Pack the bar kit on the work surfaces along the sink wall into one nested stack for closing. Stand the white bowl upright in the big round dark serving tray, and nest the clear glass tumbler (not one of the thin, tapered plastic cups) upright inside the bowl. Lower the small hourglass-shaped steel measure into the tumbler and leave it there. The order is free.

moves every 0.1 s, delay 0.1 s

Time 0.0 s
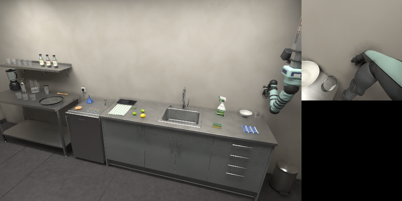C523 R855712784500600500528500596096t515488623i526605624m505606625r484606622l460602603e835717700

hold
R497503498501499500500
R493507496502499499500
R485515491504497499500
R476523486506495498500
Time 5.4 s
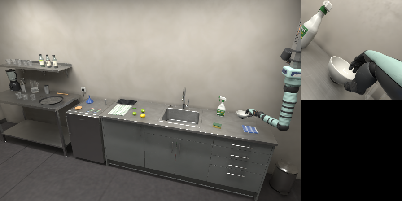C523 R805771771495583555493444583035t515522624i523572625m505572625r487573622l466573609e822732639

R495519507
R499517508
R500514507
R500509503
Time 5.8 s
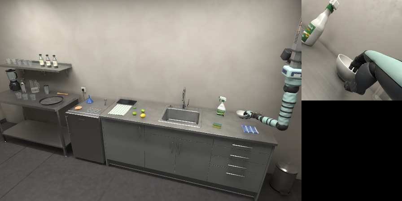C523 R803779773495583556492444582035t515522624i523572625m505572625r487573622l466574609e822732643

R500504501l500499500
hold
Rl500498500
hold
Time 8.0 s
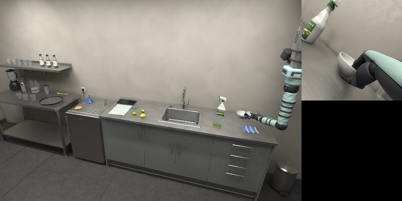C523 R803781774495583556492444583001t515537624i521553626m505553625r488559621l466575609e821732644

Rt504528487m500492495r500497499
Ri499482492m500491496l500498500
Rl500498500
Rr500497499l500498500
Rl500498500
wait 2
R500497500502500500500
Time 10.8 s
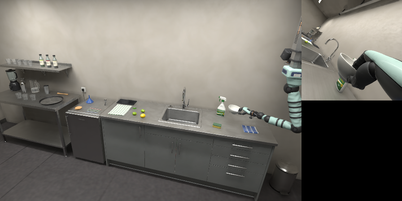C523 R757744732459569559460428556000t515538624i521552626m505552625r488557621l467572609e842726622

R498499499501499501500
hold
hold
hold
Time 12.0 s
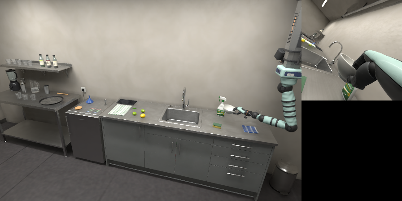C523 R739744735456568558459427554000t515538624i521552626m505552625r488557621l467571609e827726628

B502546508
B502551508
B502554509
B502558510
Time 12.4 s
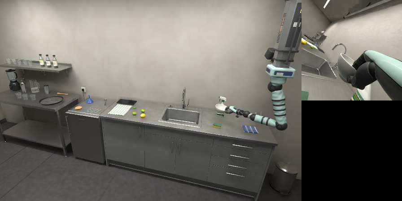C523 R716744740455568557457427553000t515538624i521552626m505552625r488557621l467571609e806726635

B502562510
B502565511
B502567511
B502569512
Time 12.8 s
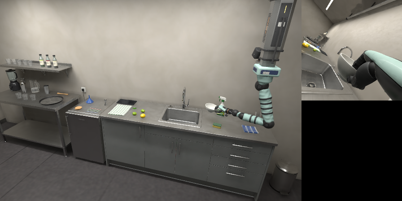C523 R686744745453568556456427552000t515538624i521552626m505552625r488557621l467571609e780726643

B502570512
B503572512
B503573512
B502572512
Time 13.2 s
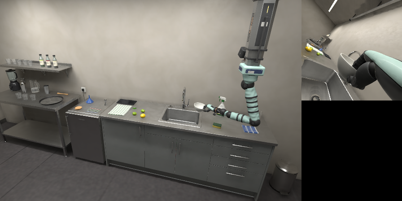C523 R652744750451568554454427550000t515538624i521552626m505552625r488557621l467571609e750726652

B502572512
B502572512
B502570512
B502568512
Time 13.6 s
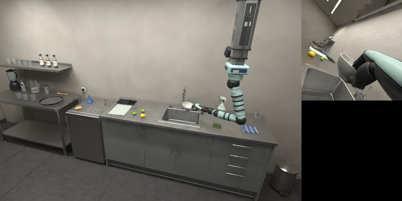C523 R618744753449568552452427548000t515538624i521552626m505552625r488557621l467571609e720726659

B503566511
B503564511
B502560510
B502557509
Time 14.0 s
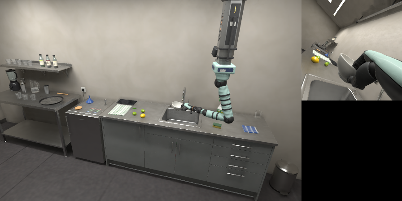C523 R588744755447568550450427547000t515538624i521552626m505552625r488557621l467571609e693726664

B502553509
B502549509
B501544508
B501539506
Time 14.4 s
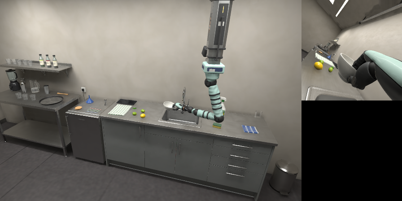C523 R565744756446568549449427545000t515538624i521552626m505552625r488557621l467571609e672726668

B501534505
B501528505
B501523504
Rt504527488m500494497l499498500 B501518503
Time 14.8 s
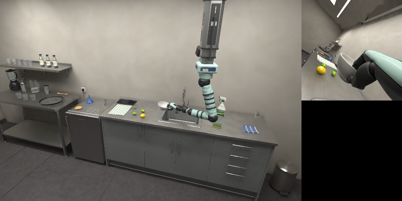C523 R551744756445568548448427545000t515538624i521552626m505552625r488557621l467571609e659726669

Rl499498500 B501512502
Rl499499500 B500506501
Rl499499500
Rl499499500 B501503500
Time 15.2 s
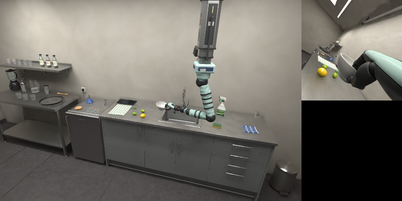C523 R547744756445568548448427545000t515537624i521552626m505552625r488557621l467570609e656726670

Rl499499500 B502506500
Rl499499500 B503510500
Rl499499500 B504514501
Rl499499500 B505518501
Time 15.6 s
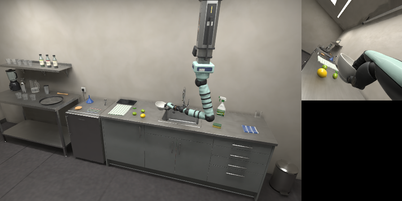C523 R543744758445568548448427545000t515537624i521552626m505552625r488556621l467570609e652726671

Rl499499500 B505521501
Rl499499500 B506523501
Rl499499500 B507526501
Rl499499500 B508529501
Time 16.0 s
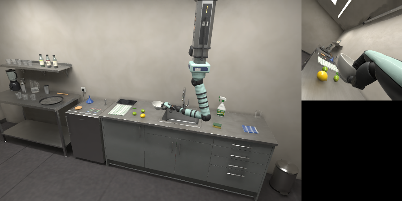C523 R533744761445568548448427544000t515537624i521552626m505552625r488556621l467570609e642726675

Rl499499500 B508532501
Rl499499500 B509535501
Rl498499500 B510538501
Rl498499500 B511541501
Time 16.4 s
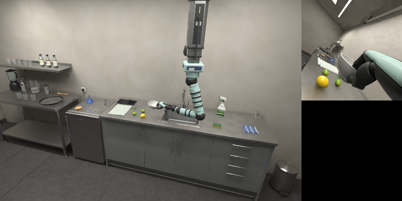C523 R518744765445568547448427544000t515537624i521552626m505552625r488556621l467570609e627726679

Rl498499500 B512544501
Rl498499500 B512547501
Rl498499500 B513549502
Rl498499500 B513551502
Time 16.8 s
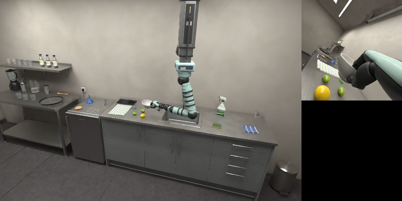C523 R497744771444568547448427544000t515537624i521552626m505552625r488556621l467570609e607726686

Rr500499500l498499500 B514553502
Rl498499500 B515556502
Rl498499500 B515558502
Rr500498499l498499500 B515560502
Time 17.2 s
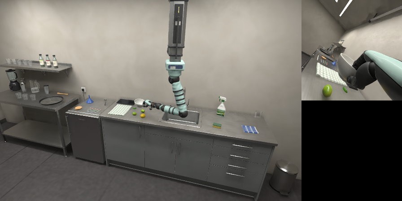C523 R473744778444568547447427544000t515537624i521552626m505552625r488557621l467571609e583726694

Rl498499500 B516562502
Rl498498500 B517564502
Rl498498500 B517565502
Rm500495497l498498500 B518567502
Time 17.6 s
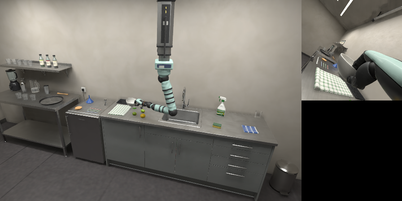C523 R441744787444568547447427543000t515537624i521552626m505552625r488556621l467570609e555726702

Rl498499500 B518568502
Rl498499500 B518569502
Rl498499500 B518570502
Rl498499500 B519571503
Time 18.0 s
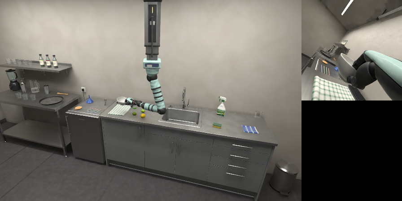C523 R414744794443568546447427543000t515537624i521552626m505552625r488556621l467570609e525726711

Rl498499500 B519571503
Rl498499500 B519572502
Rl498499500 B519573502
Rl498499500 B519574502
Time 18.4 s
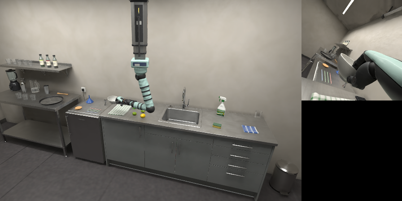C523 R378744804443568546447427543000t515537624i521552626m505552625r488556621l467570609e493726721

Rl498499500 B519573502
Rl498499500 B519573503
Rl498499500 B519573503
Rm500495498l498499500 B519573502
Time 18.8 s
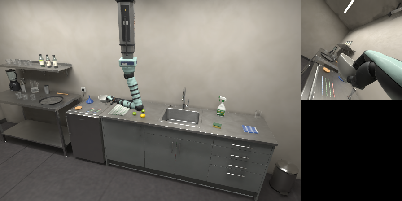C523 R349744811443568545446427542000t515537624i521552626m505552625r488556621l467570609e461726730

Rt505526488l497499500 B519572502
Rl497498500 B519571502
Rl497498500 B519571503
Rt504527488l497499500 B518570503
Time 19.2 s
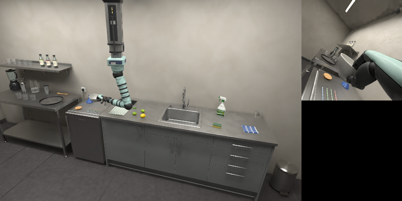C523 R313744820442568545446427542000t515537624i521552626m505552625r488556621l467570609e430726739

Rl497499499 B518568502
Rt504526488l497499499 B518567502
Rl497499500 B517566502
Rr500499500l497499500 B516565502
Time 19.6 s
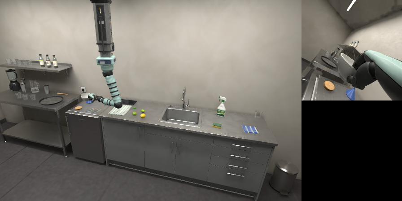C523 R287744827442568545446427541000t515537624i521552626m505552625r488556621l467570609e400726747

Rl497499500 B516563502
Rl497499500 B516561502
Rm500495497r500498499l497499500 B516559502
Rl497499500 B515557502
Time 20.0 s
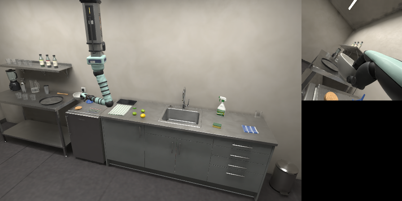C523 R259744833442568544445427541000t515537624i521552626m505552625r488556621l467571609e373726754

Rl497499500 B515556502
Rl497499500 B514553502
Rl497499500 B513550502
Rl497499500 B513548501
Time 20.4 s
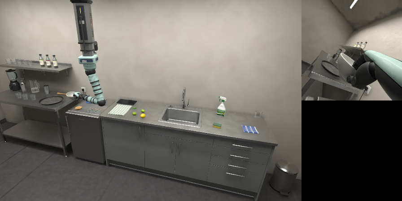C523 R235744838442568544445427541000t515537624i521552626m505552625r488556621l467570609e349726760

Rl497499500 B512546501
Rl497499500 B511543501
Rl497499500 B510540502
Rl497499500 B510537501
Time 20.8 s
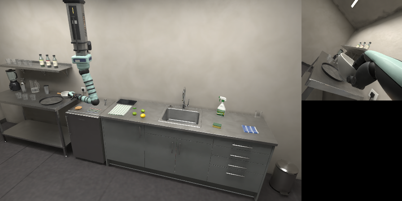C523 R216744843441568544445427541000t515537624i521552626m505552625r488556621l467570609e330726765

Rl497499500 B509534501
Rl497499500 B508531501
Rl497499500 B508528501
Rl497499500 B507526501
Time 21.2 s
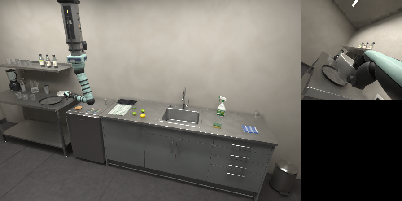C523 R201744846441568543445427540000t515537624i521552626m505552625r488556621l467570609e316726768

Rl497499500 B506522501
Rl497499500 B505519501
Rl497499500 B504515500
Rt503526489l497499500 B503512500
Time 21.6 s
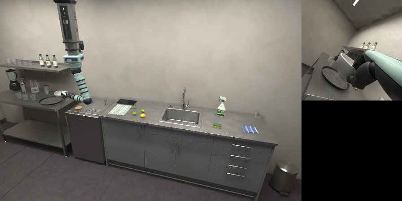C523 R192744848441568543445427540000t515537624i521552626m505552625r488556621l467570609e308726770

Rl497499500 B502509500
Rl497499500 B501506500
Rl497499500
Rl497499500
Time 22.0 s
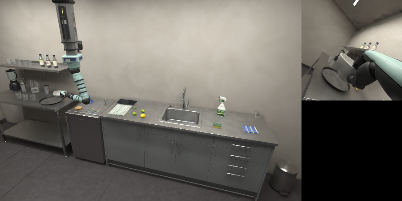C523 R190744848441568543445427540000t515537624i521552626m505552625r488556621l467571609e305726771

Rl497499500
Rl497499500
Rl497499500
Rl497499500
Rl497499500
Rl497499500
Rl497499500
Rl497499500
Rl497499500
R495499504l497499500
R489499510l497499500
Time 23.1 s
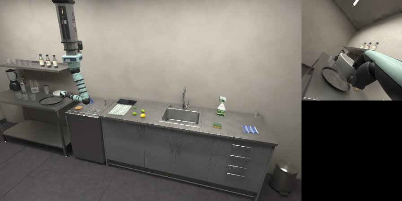C523 R189744849441568543445427540000t515537624i521552626m505552625r488556621l467571609e304726771

R479499521501501501500l496499500
R471499529l496499500
R464498535500501501500l496499500
R461498537500501500500l496499500
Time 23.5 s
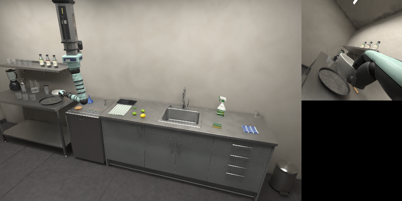C523 R177744861441568544446427541000t515537624i521552626m505552625r488556621l467571609e290731780

R459498538501501500500l496499500
R460499538501501501500l496499500
R463499535500501501500l496499500
R467498531l496499500
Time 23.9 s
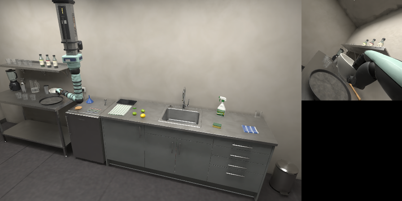C523 R159744877442568545446427542000t515537624i521552626m505552625r488556621l467571609e271732795

R474498524501501500500l496499500
R481499518l496498500
R488500511l496498500
R493499507l496499500
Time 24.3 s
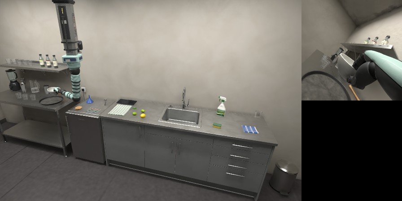C523 R150744886443568545446427542000t515537624i521552626m505552625r488556621l467571609e261731803

R497499503500500501500l496499500
Rt504526489l496499500
Rm500495498l496499500
Rl496499500
Rl496499500
R500503500t504527488l496498500e501505499
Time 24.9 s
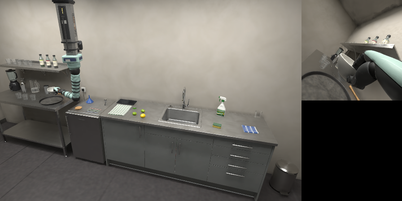C523 R149744886442568545447427542000t515537624i521552626m505552625r488556621l467571609e261730803

R500511500l496498500e501512499
R500519499l496498500e501518499
R500523500t504526488m500495497l496499500e500520499
R500523500l496499500e500521500
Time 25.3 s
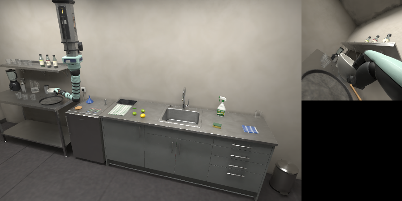C523 R150751886442568545447427542000t515537624i521552626m505552625r488556621l467571609e261737803

R500520500l496499500e500521500
R500516500l496499500e500521499
R500508500l496499500e500516500
Rl496499500
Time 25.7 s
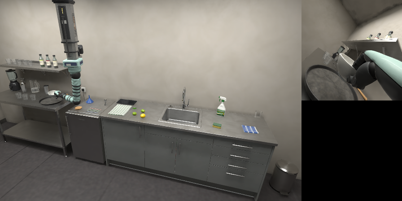C523 R150760886442568545446427542000t515537624i521552626m505552625r488556621l467571609e261746803

Rl496498500
R500500500l496498500
Rl496498500
Rl496499500
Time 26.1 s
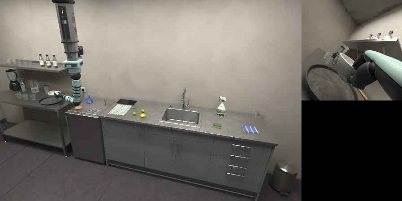C523 R150759886442568545447427542000t515537624i521552626m505552625r488556621l467571608e261746803

R497500503l496499500
R493501508500501499500t504526489l496499500
R484502517498501498500l496499500
R475504526497501496500l496499500
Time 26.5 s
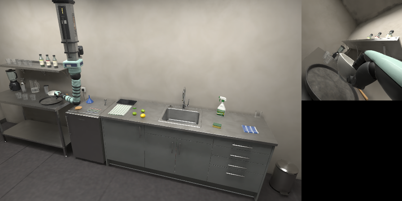C523 R146761890444570544445429544000t515537624i521552626m505552625r488556621l467571608e256745807

R469506533497501495500l496499500
R468508533496501495500l496498500
R475513526497501496500l496498500
R484518517498501497500l496499500
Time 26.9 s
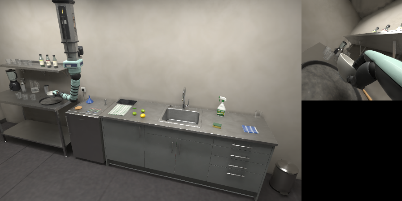C523 R134764902450576541441435548000t515537624i521552626m505552625r488556621l467571608e241736819

R493524508l496499500
R497526503l496499500
R500523501l496499500
R500517500l496498501
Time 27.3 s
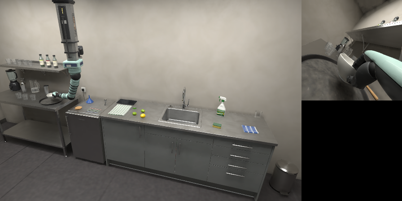C523 R131776905452578540440437550000t515537624i521552626m505552625r488556621l467571608e236733823

R500510500l496498501
Rl496498500
Rl496499500
Rl496499500
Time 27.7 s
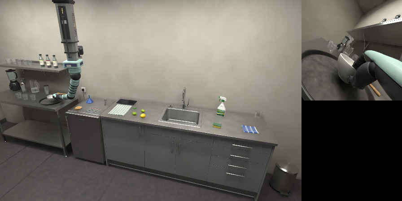C523 R131779905452578540440437550000t515537624i521552626m505552625r488556621l467571609e236732824

Rl496499500
R500501500l496498500
R500503501l496499500
R500504501500501501500l496499500
R500504501l496499500
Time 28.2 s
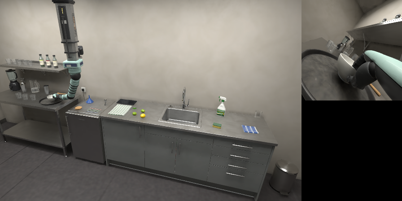C523 R131780905452578540440437550000t515537624i521552626m505552625r488556621l467571609e235732824

R499505499l496499500
R500505500501500500500l496498500
R500505500l496498500
R500505501l496499500
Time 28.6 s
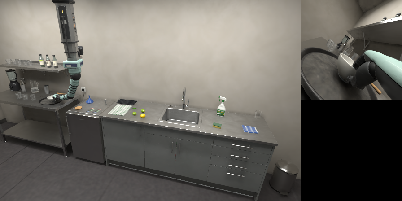C523 R131782905452578541441437550000t515537624i521552626m505552625r488556621l467571609e234731825

R500506500l496499500
R500498500l496499500
Rl496498500
R500499500l496498500
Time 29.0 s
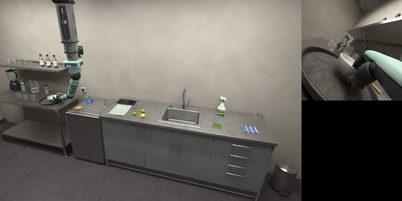C523 R131783905452578541441437550000t515538624i521552626m505552625r488556621l467571609e234731825

Rl496498500
Rl496499500
Rl496499500
R500500500500500500500t503517493i499488495m500497498l497499500
Rt501504499i500497499m500499500r500499500l499500500
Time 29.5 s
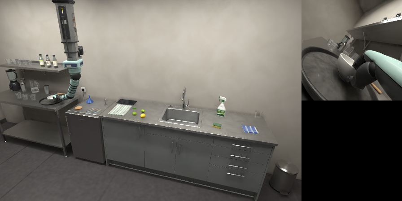C523 R131783905452578541440437550000t515537624i521552626m505552625r488556621l467571609e234731825

Rt500499500i500501500m500501500r500501500
Rl500501500
Rt500499500m500501500r500502500l500501500
Ri500500499m500501500l500502500
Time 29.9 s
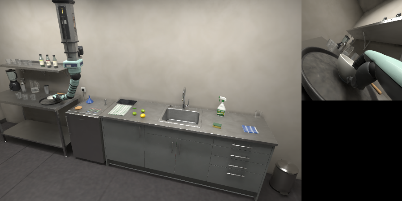C523 R131782905452578541441437550004t515535624i521555626m505553625r488558621l467572609e234731825

Rt500497500i500503500m500504500r500504500l499504500
Rt500492500i501510500m500509500r499507500l498508500
Rt500489500i501515499m500511500r499509500l498509500
Rt500488500i501513499m500512500r499510500l498509501
